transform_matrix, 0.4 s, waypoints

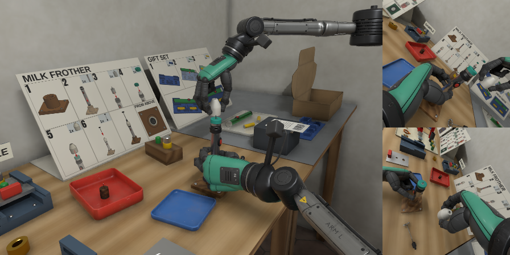R 589 -58 169, 0 0 -100, 58 82 0, 24, tips 15 25 124, 25 63 126, 6 64 125, -10 43 56, -22 42 51. L 528 37 89, 63 -76 -17, -77 -64 0, 17, tips 15 -28 124, 25 -60 126, 6 -61 125, -10 -43 56, -22 -41 51. Base. Camera 196 570 383, 56 -75 -34, -81 -59 -2
right matrix: -0.817 0.576 -0.002 0.589 0.576 0.817 -0.002 -0.058 0.001 -0.003 -1.000 0.169; gripper: 0.024; thumb: 0.015 0.025 0.124; index: 0.025 0.063 0.126; middle: 0.006 0.064 0.125; ring: -0.010 0.043 0.056; little: -0.022 0.042 0.051
left matrix: 0.112 -0.767 0.632 0.528 -0.134 -0.642 -0.755 0.037 0.985 0.000 -0.175 0.089; gripper: 0.017; thumb: 0.015 -0.028 0.124; index: 0.025 -0.060 0.126; middle: 0.006 -0.061 0.125; ring: -0.010 -0.043 0.056; little: -0.022 -0.041 0.051
base: 0.000 0.000 0.000

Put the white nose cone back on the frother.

right matrix: -0.818 0.576 -0.001 0.571 0.576 0.818 0.006 -0.034 0.005 0.004 -1.000 0.199; gripper: 0.010; thumb: 0.017 0.044 0.120; index: 0.022 0.052 0.122; middle: 0.006 0.057 0.123; ring: -0.010 0.044 0.056
left matrix: 0.110 -0.767 0.633 0.528 -0.137 -0.642 -0.754 0.037 0.984 -0.004 -0.175 0.090; gripper: 0.001; thumb: 0.017 -0.048 0.118; index: 0.022 -0.049 0.122; middle: 0.005 -0.053 0.122; ring: -0.010 -0.042 0.057; little: -0.021 -0.041 0.051
base: 0.000 0.000 -0.001
